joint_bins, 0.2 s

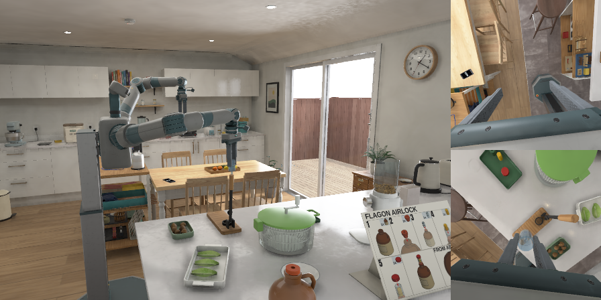R joints 117 62 -111 88 -78 93 -103, 602 -502 328, 0 0 -100, -80 -60 0, 37. L joints -26 142 40 91 135 -90 32, 550 331 539, 0 0 -100, 0 -100 0, 128. Torso joints 854. Base. Camera -29 -1991 680, 37 92 -17, 93 -37 -1

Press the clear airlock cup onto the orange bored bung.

128 127 128 127 128 128 128 57 127 128 128 127 128 128 128 255 128 84 127 128
